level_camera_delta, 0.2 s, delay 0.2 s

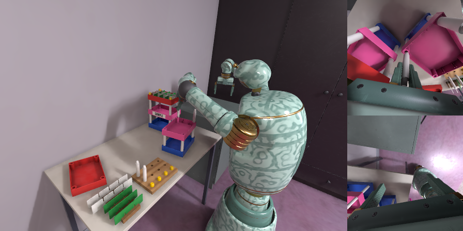R 396 376 1252, 0 100 -1, 96 0 -27, 110. L 49 442 1078, -29 96 -1, 6 0 -100, 17. Base. Camera 679, 2 42 91, 100 -4 0

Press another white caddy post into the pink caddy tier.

R500500500 L496505502500500501483
